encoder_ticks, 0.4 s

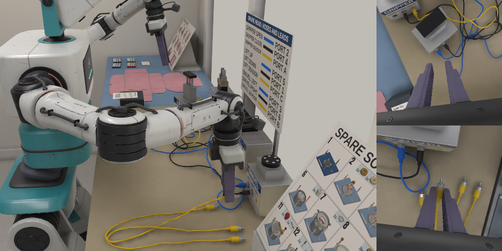R joints 96 54 -101 96 90 -81 43, 503 -298 912, 7 0 -100, -1 -100 0, 12. L joints 93 72 -60 113 99 -110 29, 404 349 1099, 18 -5 -98, -24 -97 0, 23. Torso joints 359. Base. Camera 270 -1067 1497, 14 89 -43, 99 -15 1
3142,2662,901,3140,3074,1130,2534,12,3106,2867,1366,3332,3177,795,2374,23,359,0,0,2048

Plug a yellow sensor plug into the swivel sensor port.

3108,2585,899,3022,3070,1162,2492,0,3106,2867,1367,3333,3178,796,2374,23,360,0,0,2048
